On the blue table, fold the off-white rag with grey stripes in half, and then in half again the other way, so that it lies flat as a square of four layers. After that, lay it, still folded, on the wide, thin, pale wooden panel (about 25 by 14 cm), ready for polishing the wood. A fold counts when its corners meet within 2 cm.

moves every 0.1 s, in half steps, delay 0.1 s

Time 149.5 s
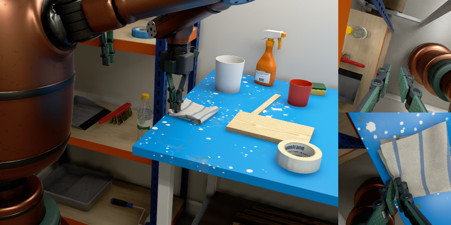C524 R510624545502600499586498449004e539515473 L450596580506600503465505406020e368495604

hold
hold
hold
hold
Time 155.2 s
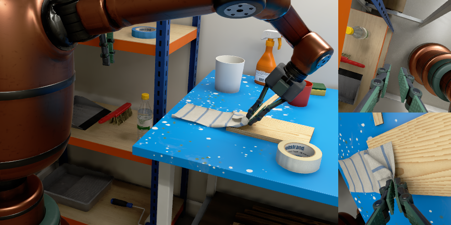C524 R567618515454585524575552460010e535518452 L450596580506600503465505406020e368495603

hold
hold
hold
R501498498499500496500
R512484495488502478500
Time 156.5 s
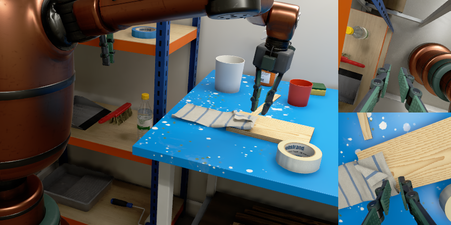C524 R573608516492600506585510449020e530519440 L450596580506600503465505406020e368495603

hold
R482500503498486499480
R469500507499470498500
R457500510497460495500
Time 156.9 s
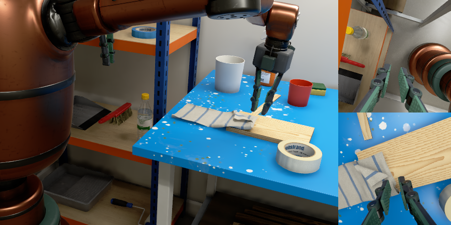C524 R571608516492600505587510452019e530519440 L450596580506600503465505406020e368495603

R453500511498456493500
R453502511498456493500
R453502511500456494500
R455502512500456494500
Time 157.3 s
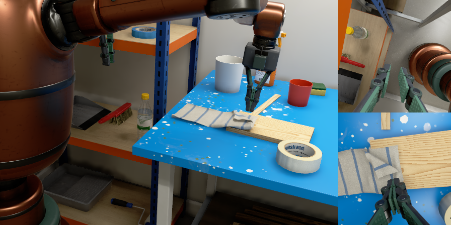C524 R564609518495600502597505475000e529519439 L450596580506600503465505406020e368495603

R455502512499456496500
R455504512497456495500
R459512513497460495500e502508499
R461528513499470496500e506506508
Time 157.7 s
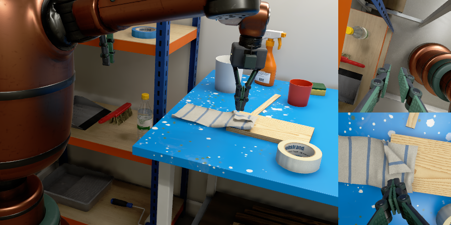C524 R556609520498600500600502501000e529519439 L450596580506600503465505406020e368495603

R464546516
R475554513
R492550514
R512528514
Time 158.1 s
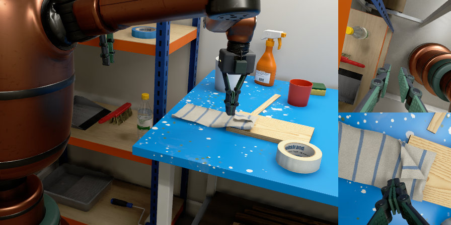C524 R551617523500600500599500511000e531519442 L450596580506600503465505406020e368494603

R526508516
R532490518
R532478518
R532474518
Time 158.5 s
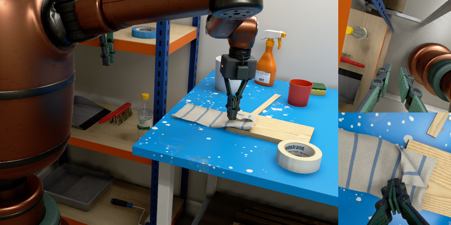C524 R555618525499600500599501511000e533518446 L450596580506600503465505406020e368494603

R534474519
R537478517
R535482517
R523488513
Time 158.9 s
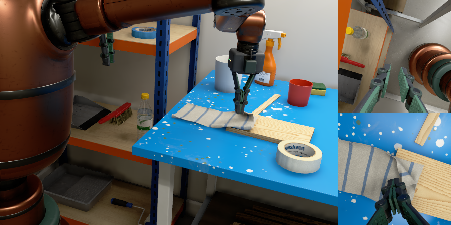C524 R561614528499600500599501511000e534517449 L450596580506600503465505406020e368494603

hold
hold
R500498500
hold
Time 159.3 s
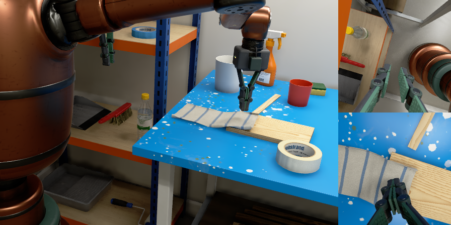C524 R564613530499600500599501511000e534517450 L450596580506600503465505406020e368494603

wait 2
R508502500500514500500
R516504503500528500500
R522504504500540500500
R525504506500544500500
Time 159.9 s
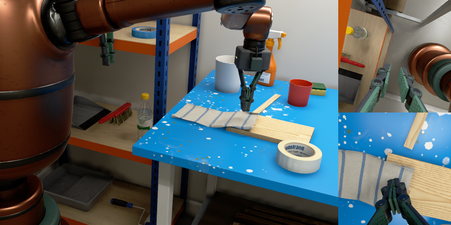C524 R566614530499600500600501498000e535517452 L450596580506600503465505406020e368494603

R525504506501546498500
R526504504501546498500
R524506505499546498500
R523506507498542499500
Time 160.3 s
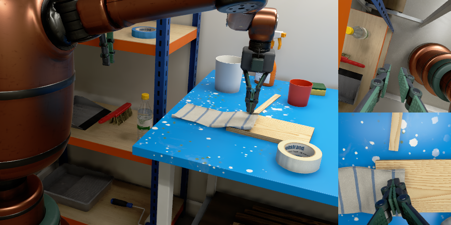C524 R570615531500600500596500472000e535517454 L450596580506600503465505406020e368494603

R521510513500532500500
R522514517
R517516520500508500500
R513514519
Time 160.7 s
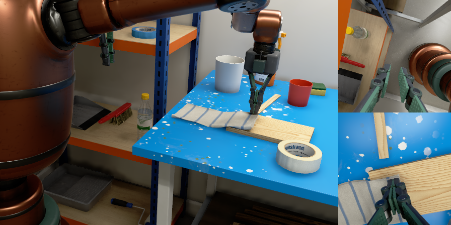C524 R574617533500600500591500458000e537517459 L450596580506600503465505406020e368494603

R509512517
R506512514501500498500
R504512514
R503512511
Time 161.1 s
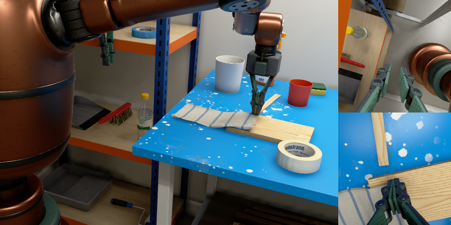C524 R575619536500600500591500458000e538517463 L450596580506600503465505406020e368494603

R502510507
R499508502
hold
hold
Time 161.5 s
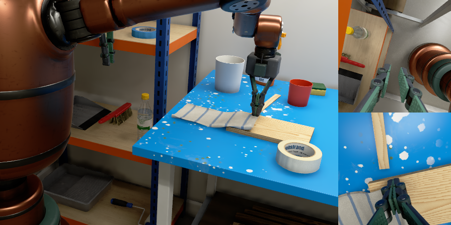C524 R576620537500600500591500458000e538518464 L450596580506600503465505406020e368494603

R500490500
R498476499
R495460490
R490454476501500502500
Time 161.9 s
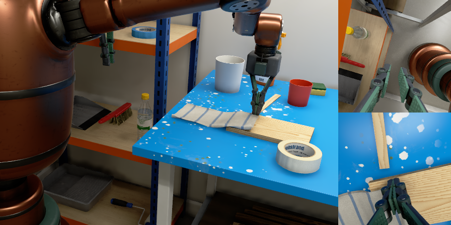C524 R576618537500600500591500458000e538517463 L450596580506600503465505406020e368494603

R485460458503500505500
R482472447504500507500
R480482442503500509500
R482488449
